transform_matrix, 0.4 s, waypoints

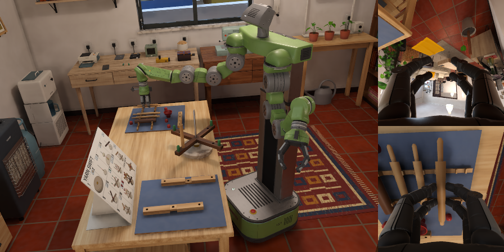R 588 -531 70, 0 0 -100, -42 -91 0, 12, tips 18 -13 146, 18 15 147, -18 15 147, -18 -13 146. L 356 672 242, 54 47 -70, -66 76 0, 37, tips 19 27 146, 18 -26 146, -18 -26 146, -18 26 147. Base. Camera 1081 1455 1032, -32 -81 -50, -91 41 -7
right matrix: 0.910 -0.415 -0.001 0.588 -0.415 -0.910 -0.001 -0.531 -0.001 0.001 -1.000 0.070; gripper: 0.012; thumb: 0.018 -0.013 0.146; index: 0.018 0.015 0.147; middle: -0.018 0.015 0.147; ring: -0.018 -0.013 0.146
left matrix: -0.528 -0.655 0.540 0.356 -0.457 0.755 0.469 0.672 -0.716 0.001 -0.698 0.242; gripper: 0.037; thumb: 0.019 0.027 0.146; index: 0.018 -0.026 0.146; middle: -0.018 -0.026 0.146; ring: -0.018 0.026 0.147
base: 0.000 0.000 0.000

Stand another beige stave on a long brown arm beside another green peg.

right matrix: 0.920 -0.359 0.156 0.579 -0.362 -0.932 -0.010 -0.479 0.149 -0.048 -0.988 0.111; gripper: 0.000; thumb: 0.018 0.003 0.139; index: 0.018 -0.008 0.136; middle: -0.018 -0.008 0.136; ring: -0.018 0.009 0.136
left matrix: -0.527 -0.655 0.541 0.356 -0.458 0.755 0.469 0.672 -0.716 0.000 -0.698 0.242; thumb: 0.019 0.026 0.146; middle: -0.018 -0.025 0.146
